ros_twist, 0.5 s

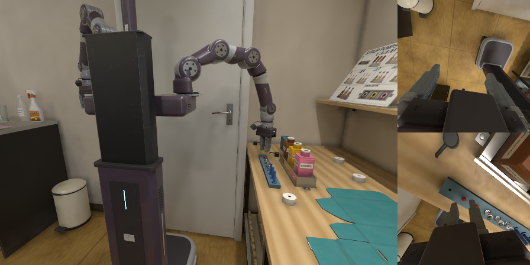R 255 -571 70, 0 0 -100, -71 -71 0, 24. L 198 442 299, 0 0 -100, 0 -100 0, 94. Base. Camera -763 -400 394, 95 19 -23, 19 -98 -1

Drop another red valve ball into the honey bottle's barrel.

right_twist: {linear: {x: -0.002, y: 0.001, z: -0.067}, angular: {x: 0.00, y: 0.00, z: 0.00}}
right_gripper: {position: 0.024}
left_twist: {linear: {x: 0.000, y: 0.001, z: 0.000}, angular: {x: 0.00, y: 0.00, z: 0.00}}
left_gripper: {position: 0.094}
cmd_vel: {linear: {x: 0.000, y: 0.000}, angular: {z: 0.000}}
